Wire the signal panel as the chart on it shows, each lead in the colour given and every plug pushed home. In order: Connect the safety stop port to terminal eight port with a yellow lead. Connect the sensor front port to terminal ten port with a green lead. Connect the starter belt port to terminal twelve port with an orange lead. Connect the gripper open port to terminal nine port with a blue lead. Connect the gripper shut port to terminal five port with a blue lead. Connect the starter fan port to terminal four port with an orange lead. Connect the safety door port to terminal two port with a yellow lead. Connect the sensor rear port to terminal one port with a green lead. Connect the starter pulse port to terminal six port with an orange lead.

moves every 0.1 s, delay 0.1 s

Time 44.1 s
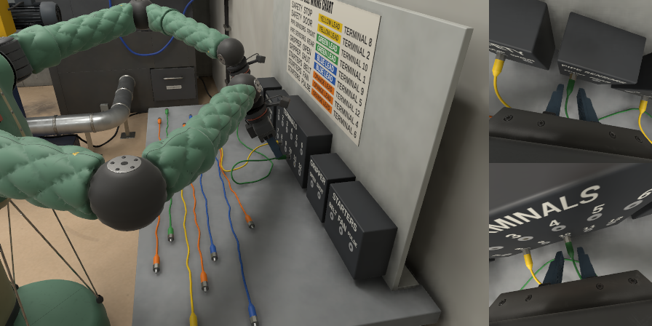C531 R524636490544590503508500400027e452586370 L510630561541590511524501403027e396563641

R484492477500518501500 L475494516500482500497
R485496475500519501495 L476497520500482501500e493500505
R487497476500518501500 L478498521500482501500e493499505
R488497475500518500500 L479497522501482500500e493500505
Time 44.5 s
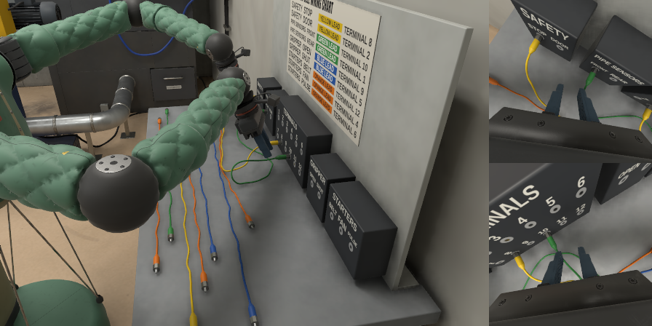C531 R517633481543590492482500402028e450584366 L500627567537590521548500412025e390561645

R489497472500518500500 L480498523501482500500e493501505
R490498470500519501500 L481498524500482500500
R491499471500518501500 L482498524500482501500
R491500472500519501500 L482497524500482501500
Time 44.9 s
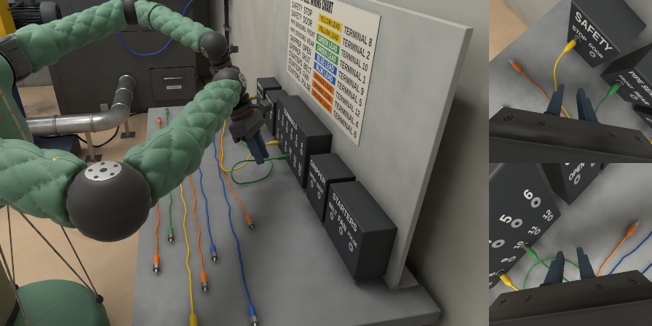C531 R513632470538590481456500410025e448584360 L492626577530590530570500428025e384561649

R492499473500519500500 L482496524500482500500
R491499472500518500500 L481496525500482500500
R490500470500518501500e496489489 L480497525501482500500
R490500469501519501500 L480498526501481500500
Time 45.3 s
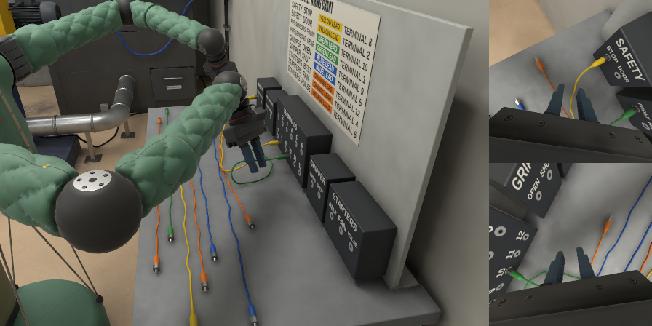C531 R510632458532591472433500426025e446585355 L484626588521591537586500450025e378562653

R491497472501519500500 L480498526500482500500
R490499473500518501500e496475494 L480500526500482501500e496505502
R491498472500518501500e495463494 L482501526500482501500e491504505
R492497473500519500500e494473494 L484508523500482500500e494506504
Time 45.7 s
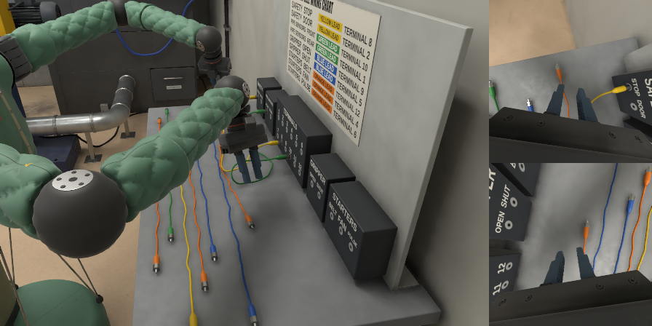C531 R506633446522591465415500447025e442578349 L476626600510591541597501475025e372564657

R491504473501519501500e495485494 L487519521500481500500e498510502
R495509475501517501500e496491495 L493525514501483500500
R497520478500515500500 L496529511501485500500
R499523483500512500500 L498526507500489500500
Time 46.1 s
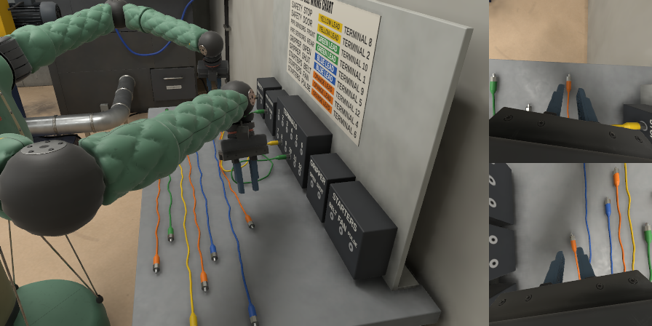C531 R503634435511591461404500471025e439568344 L472633609499591542600501501025e369567658

R500518488500508500500 L499518505500493500500
R500509492500505500500 L498509502500496500500
R498503496 L498502500
hold
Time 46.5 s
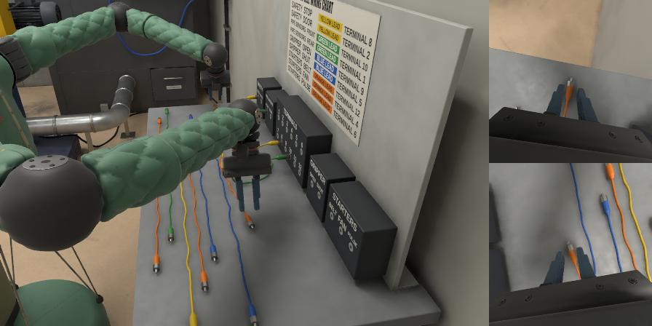C531 R504643430506591460401499485025e438572343 L471642612493591542599501514025e370570658

hold
hold
hold
hold
hold
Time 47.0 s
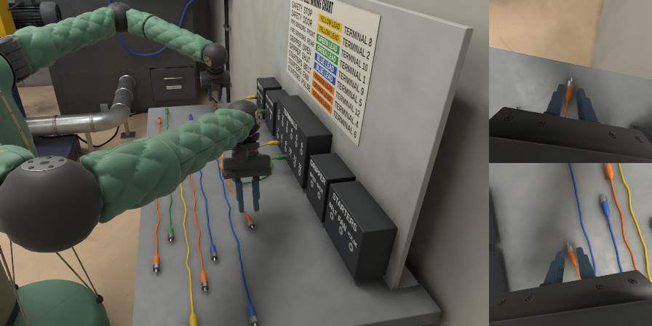C531 R504643429506591460401499485025e438572343 L471643612493591542599501514025e370570658

R500503501500495500500 L501507498500499499500
R501508502501491500500 L502516497500498499500
R501515501501492500500 L502519498500498500500
R501518499500495500500 L501515498
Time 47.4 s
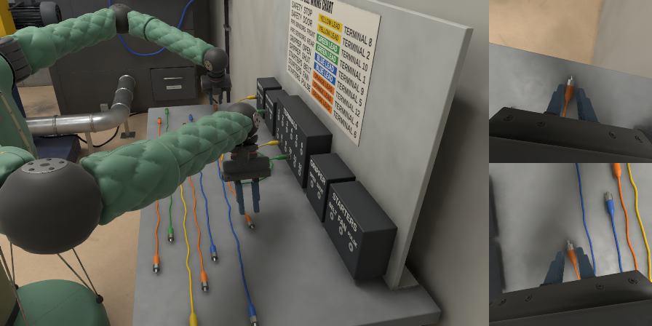C531 R504645430509592461403499477025e438573342 L472648611493591542599501516025e371572658

R500516500500497500500 L499511499
R499512500 L498508499
R499506500
hold
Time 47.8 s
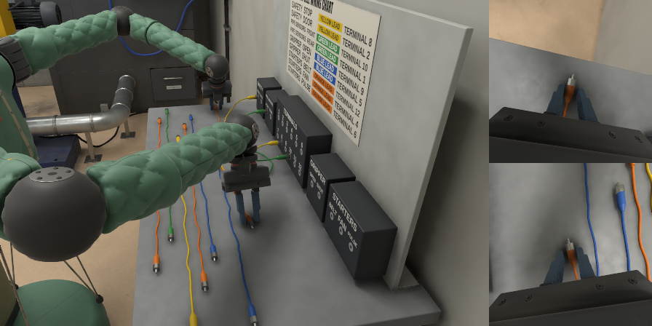C531 R504652431510591461404499473025e439576343 L472652611493591542599501516025e372574658

hold
R500500499500500500475 L499500499500500500475
hold
hold
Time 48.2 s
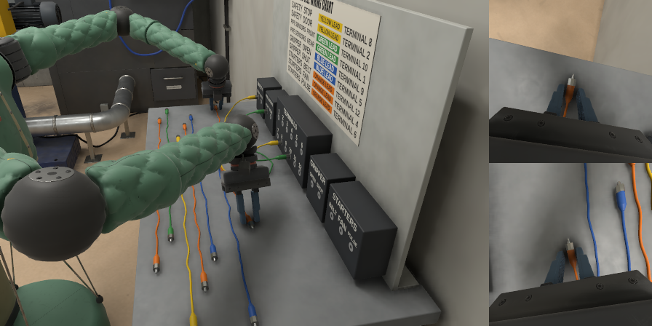C531 R504652431510591461404499473014e439576343 L472652611493591542599501516019e372574657

hold
L500500499
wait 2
R499496500500497500500 L500487496500504500500e505494497
R498492502500493500500 L501472493500508500500e501489499
R497486503500490500500 L502456489500511499500e501484498
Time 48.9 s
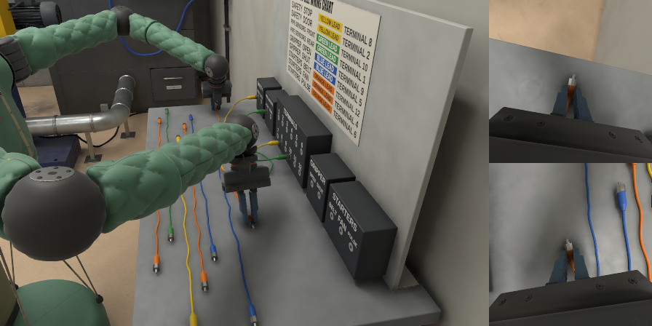C531 R504652431511591461404499472013e439576343 L472651611493591542599501514013e372573657

R496483503501489500500 L503451485500513500500
R497482504501488500500 L508454476500515500500
R499482504500487500500 L512462465500516500500
R499483505500486500500 L515476455500516500500
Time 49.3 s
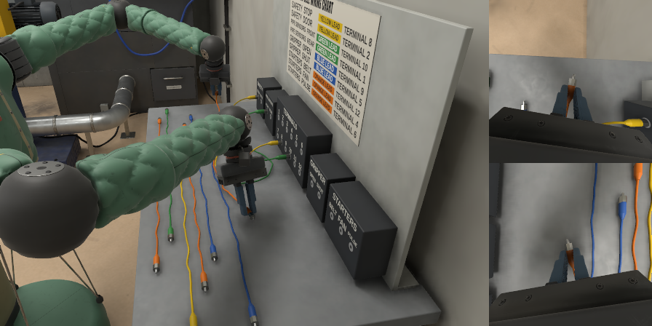C531 R503646433517592464410499457013e437573341 L474633604502591542600500495013e372566657

R498483505500487500500 L516490449500515500500
R499482504500487500500 L516498448501514500500e539491475
R499481504500487499500 L517500448500514500500
R499483502500487499500 L517499449500514500500
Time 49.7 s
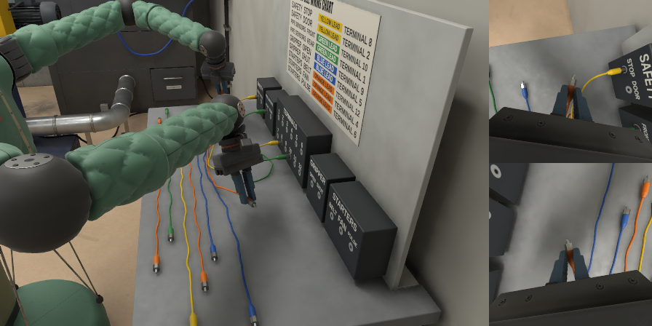C531 R503639435524591467420499439013e436569339 L481627584511590541596501472013e384561649

R501486501500487500500e497494496 L516499449500514500500
R504489498500486500500 L515497447500514499500
R508492495500486500500 L515495447500514499500
R511495491501487500500 L517496447500514500500
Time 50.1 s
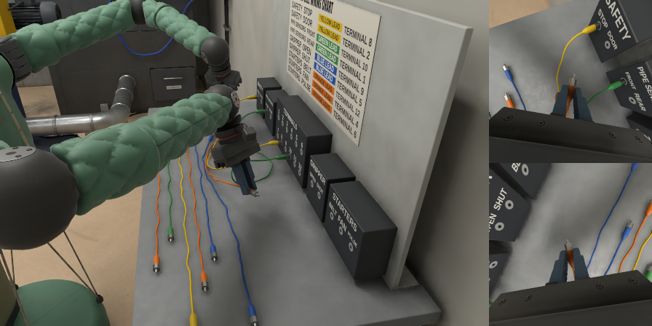C531 R504633436530591473434499425013e433565337 L489627562519590538588501453013e398559639

R513496489501487500500 L520496447499515500500e535497465
R514498488500487500500 L519498449499514499500
R515498489500486499500 L517498449500514499500
R514499490500486499500 L516499448500515500500
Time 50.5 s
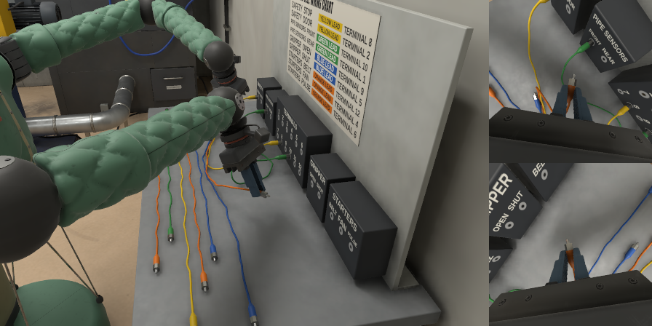C531 R510632432535592479450500413013e430566332 L497626540527590533577501436013e411557626

R513499490500487500500 L516500447500515500500
R513498489500487500500 L516499446500514499500e529501460
R512498490500487499500 L515497446499514499500
R511497490500486499500 L514497446499514499500
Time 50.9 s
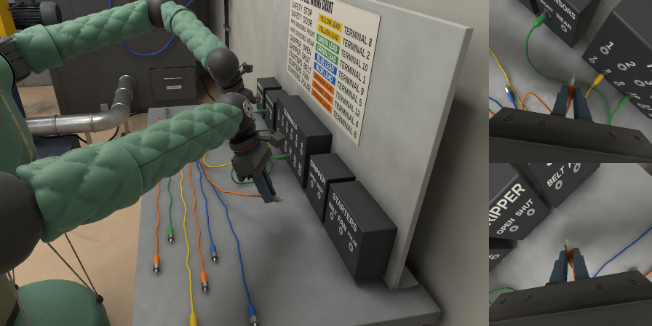C531 R516632427538591487468500405013e426567327 L504627517533590527561501421013e423556611

R512497490500486500500 L514499447500515500500
R513498490500487500500 L515499448500514500500
R514498491500487499500e498503497 L517500446499514500500
R514498490500487499500 L517500448500514499500
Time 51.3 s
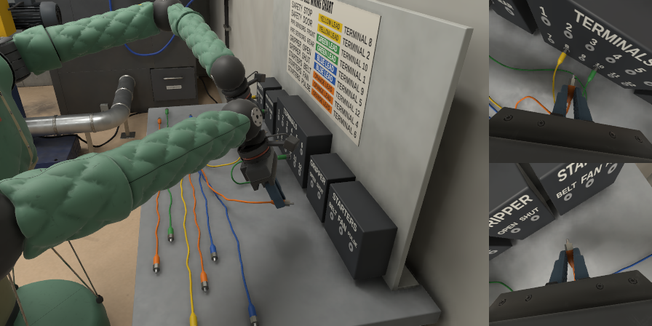C531 R522632422540591495488500401013e423569323 L511626493538590519543501410013e433557595

R514497490500487500500 L516501449500515499500
R513499491500487500500 L515508454499513499500
R512500491500488499500 L515517461499511499500
R514503492500491499500 L514526475500507499500
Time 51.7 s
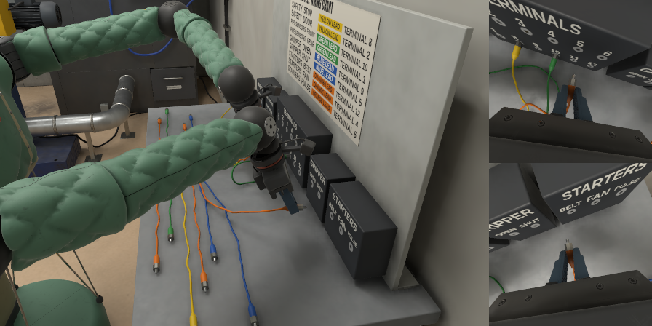C531 R528632418541591503507500400013e421569321 L519628472541590511524501403013e440559579

R515505494500495500500 L512529489500504499500
R513505497500497500500 L508526497
R507503499 L504515500
L500506500
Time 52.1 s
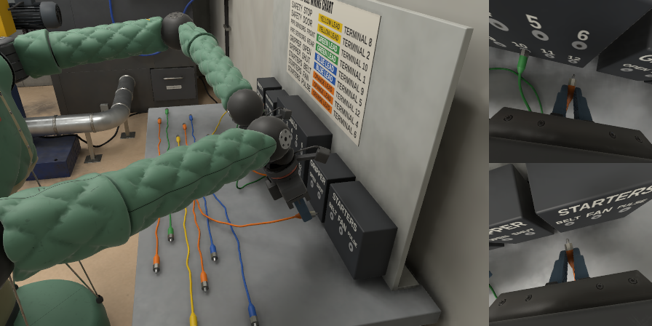C531 R535635415540591507517500401013e422571321 L524640464543590508517501401013e443566572

hold
hold
L499499502
R500499501
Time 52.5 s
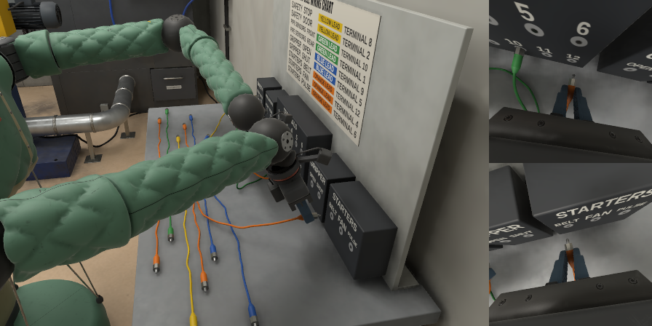C531 R535635414541591507517500401013e421572321 L524642464543590508517501401013e443568571

hold
hold
hold
hold
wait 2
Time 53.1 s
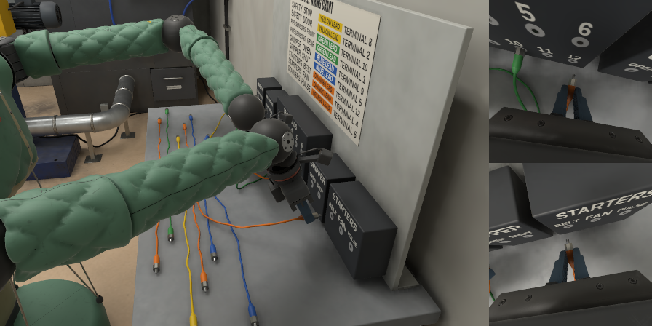C531 R536635414541591507517500401013e422572321 L525642464543590508517501401013e443568571

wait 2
R498498503 L498498502
hold
L499498502
hold
L499499501
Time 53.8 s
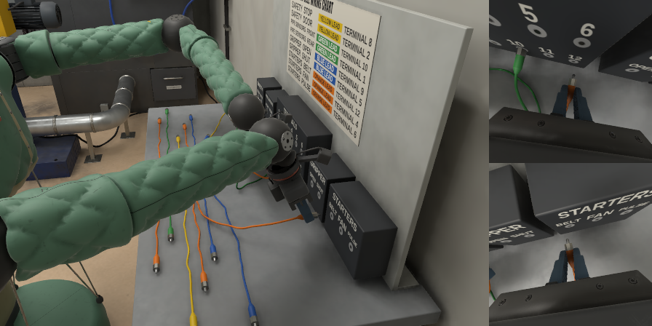C531 R535635415541591507517500401013e422572322 L525642465543590508517501401013e443568572

R500498501 L499499501
R505497498499499500500 L504498504
R511497496 L510496508
R512498497 L511496508
R510498501 L510498504
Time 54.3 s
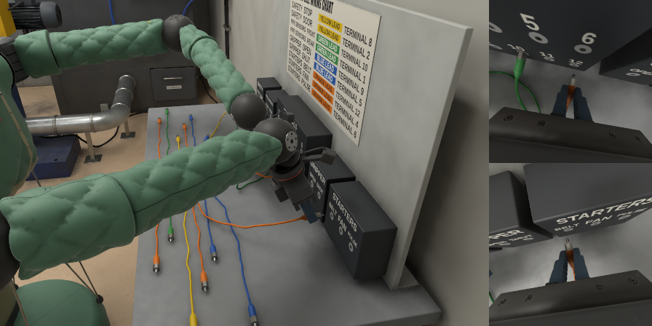C531 R538635414541591507518499402013e423572323 L527642466543590508517501401013e443568572

R509498502 L509498502
R509497502 L509498502
R509498503 L509498502
R511498503 L511499502
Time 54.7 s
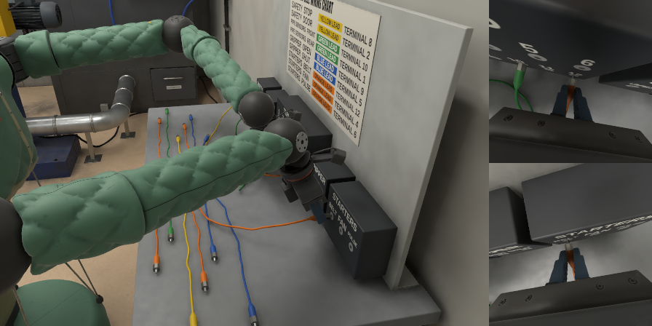C531 R542635413540591507518499402013e425572325 L531642467542590508517501401013e444568571

R509499503500500499500 L510499502
hold
R503498502e504499505 L503499500
R500498501e503501503 L500499500
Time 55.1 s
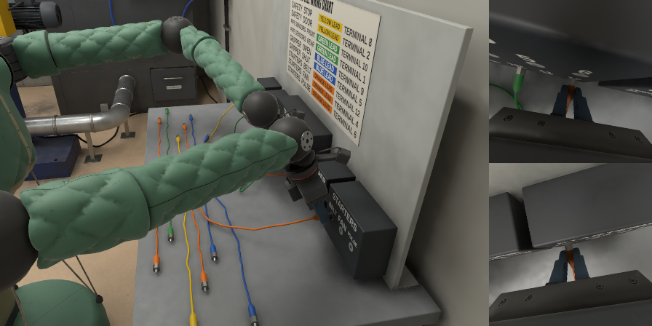C531 R544635414539592506518499402013e426572327 L532642468541591509517502402013e444569570

Re502504502
R500498501 L500498500
hold
hold
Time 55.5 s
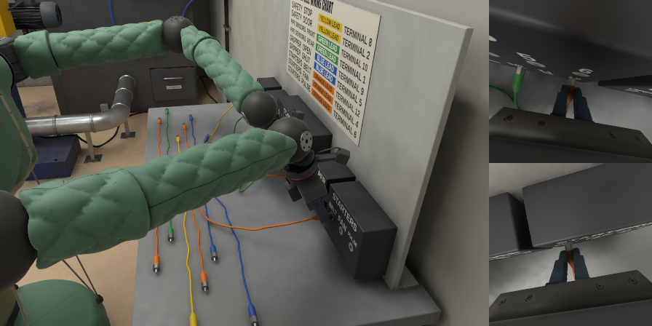C531 R544635414540592506518499402013e426571326 L532642468542590509517501402013e444569570

R500498501500500499514 L500498501499501499514
hold
hold
R500498501
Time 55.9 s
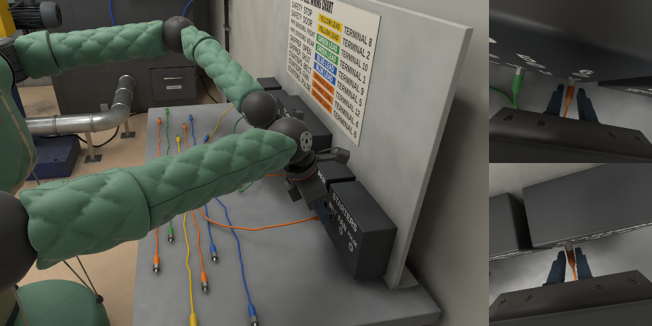C531 R544635414540591506518499402026e426571326 L532642468543590508517501401027e444569571

R498496501 L498497500
R493488500500504500500 L492489499500499500500
R487479498500509500500 L486481498500497500500
R483477494500514500500 L479475502500494500503e499488498
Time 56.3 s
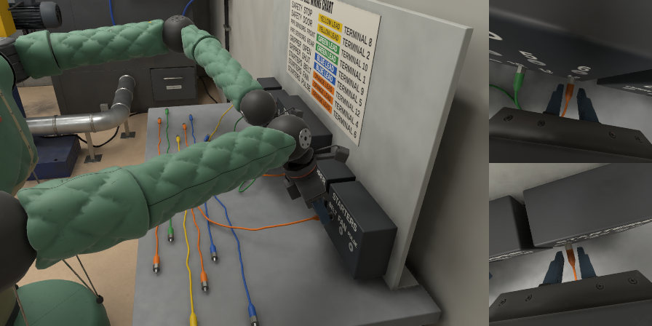C531 R543633413540591505514499401027e425571326 L531640467543590508518501402027e444568571

R481481489500517500503 L473473508500490500500
R482489485500518500500 L470474517500487500500
R483494482499519500496 L470479524500485501495
R483498481499519500500e497499497 L471485531500485501500
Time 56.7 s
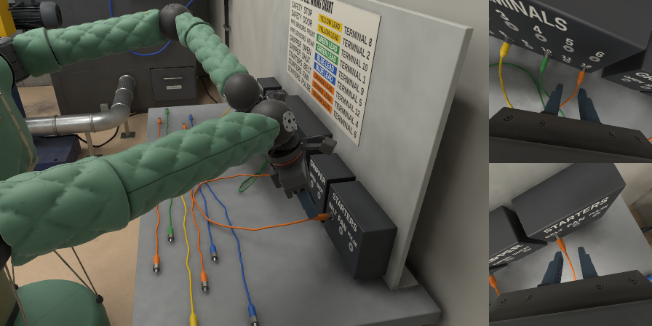C531 R535626408541591495489500401030e422567322 L520629471541590515533500405030e441560575

R482498481500519500500e496499496 L471492535500484501500
R482498480500520500500e496500496 L471498539500484501500
R482499479500520500500e497501497 L472501541500484500500
R483501479500519501500 L474504542500484500500
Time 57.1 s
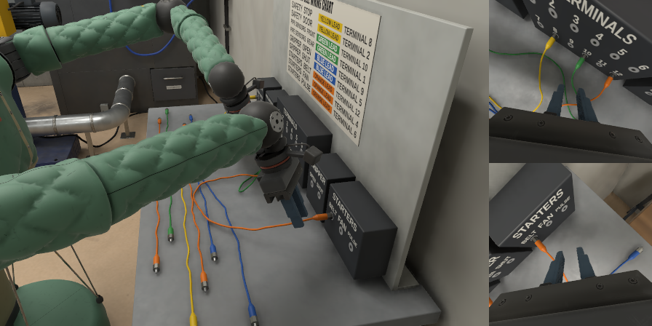C531 R528626399538591483461500408025e418566318 L508627486536590523553500415025e436556586

R483502479500519501500 L475504541500484501500
R483502478499520500500 L475504540500484501500
R484501478499519500500 L475503539500484501500
R483501478500520500500 L473504541500484501500
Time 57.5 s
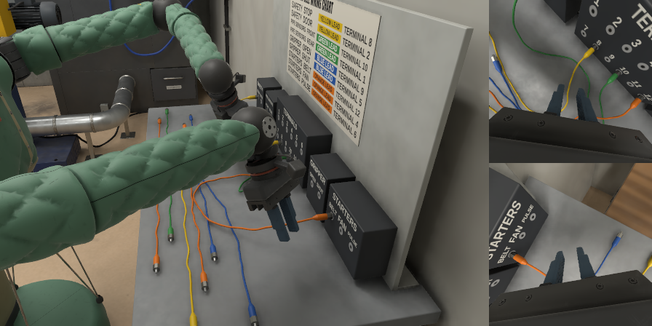C531 R522628389531591473436499423025e414566315 L498628503530590531571500430025e430557599

R482501480500520500500 L472503540500484501500
R483502480500519500500 L472503540500484501500e485505525
R484502479500519500500 L473502541500484501500e484503524
R484503477500520501500 L473503541500484500500
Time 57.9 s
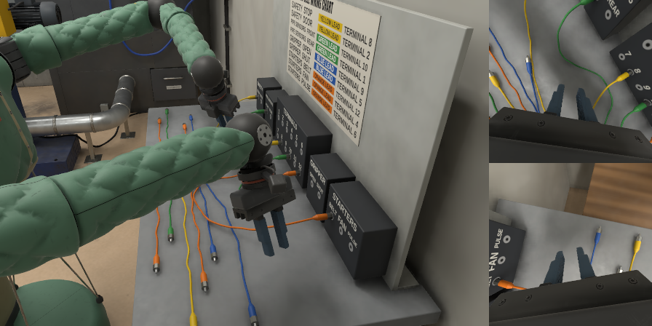C531 R515629380523591466417500444025e411567312 L486630520521591536586500448025e423558612

R484504478499519501500 L472505539500485500500
R484509479499519500500 L472510536500485501500
R484515481500520500500e501506500 L473514531500487501500
R487521484500518500500 L478518523500491500500
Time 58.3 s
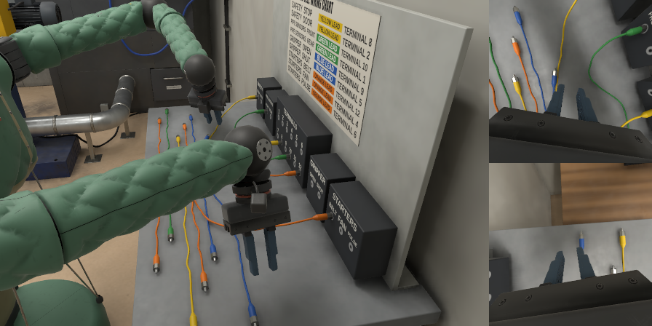C531 R509633371512591461405499470025e407569309 L475634535513591540595501468025e413560624

R489524486500515500500 L483521516500494500500
R492519491500511500500 L489517508
R495512494500508500500 L493511505500498500500
R497504498 L496505503500499500500
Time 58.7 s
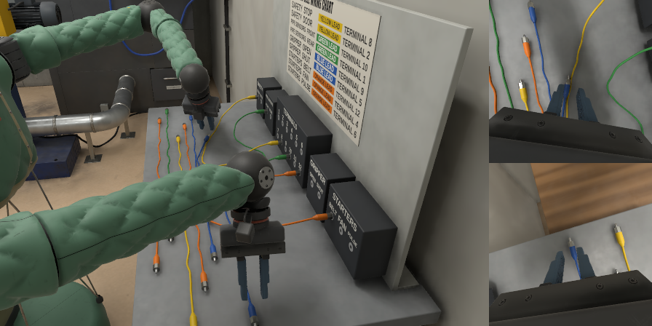C531 R505642365503591460400499491025e406572307 L469642541510591541597501476025e409565630

hold
hold
hold
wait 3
R499504500499497500500 L494501513500499500500
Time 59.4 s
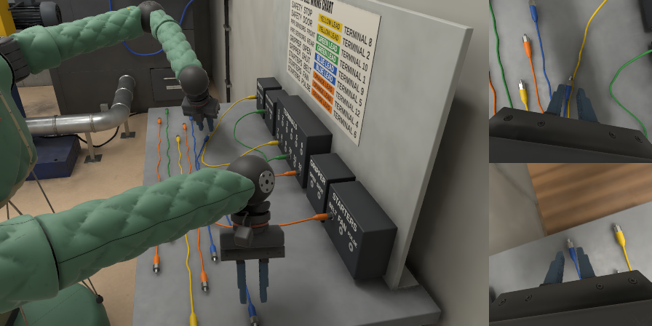C531 R505643364502591459400499492025e406573307 L469643541509591541597501476025e409565631

R499511499499494500500 L489504525500498500503
R499514499500495500500 L487508530500497500500e482505518
R499513500 L489511526500497500500
R499512500 L494514515500498500496
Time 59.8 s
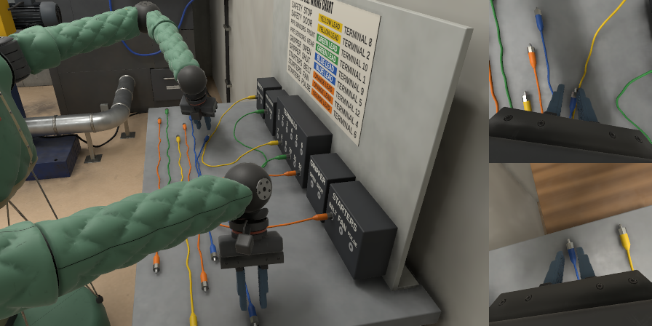C531 R505648364505591459401499487025e405575307 L465645549508591541598501479028e402566637

R499509500 L500516505
R499505500 L505512499
L508506498
L511502498
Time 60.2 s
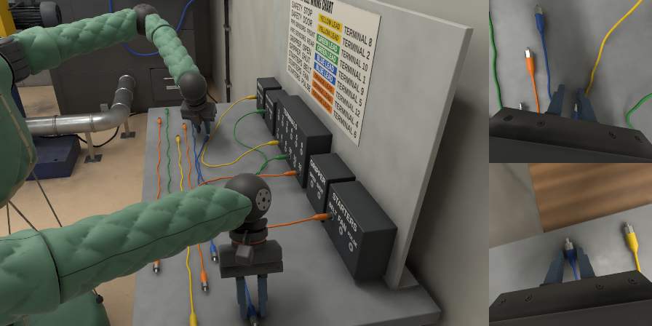C531 R505652364505591459401499486025e405576307 L465651553507591541598501480024e401569638

L512500498
L507499493
L502499488
L498498484
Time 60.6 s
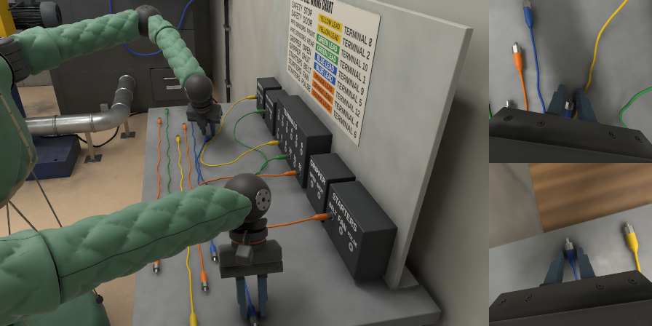C531 R505652364505591459401499486025e405576307 L470652551507591541598501481024e404570636

L497498484
L496498484e513498487
R499499501500499500475e505499504 L496499487500500500477
L497500493
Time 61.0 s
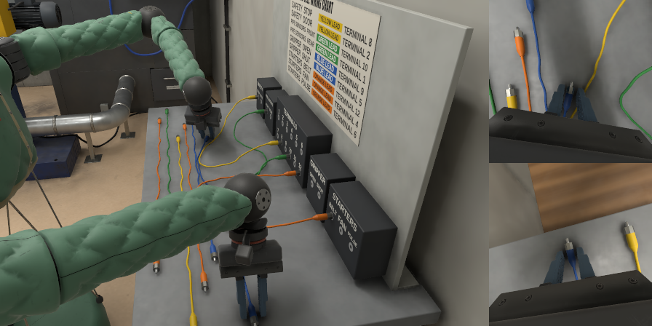C531 R505652364505591459401499486025e405576307 L469652544507591541598501480024e409569631

L498502498
L499502501
L499502501
hold
hold
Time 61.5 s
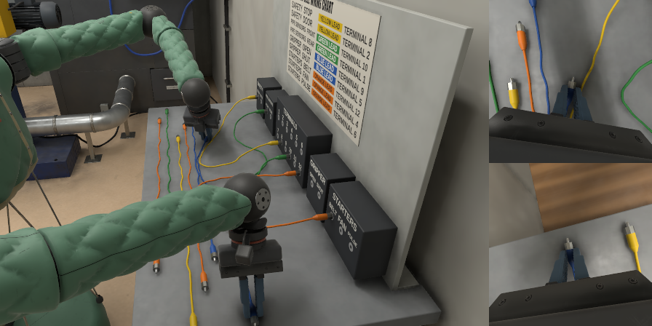C531 R505652364505591459401499486013e406576307 L469652542508590542598501481013e410569630

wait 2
R503487503500495500500 L501493499499504500500
R506475507500489500500 L503482497499508500500
R508464510499485500500 L505471496500511500500
R507459512499482499500 L506465496500513500500
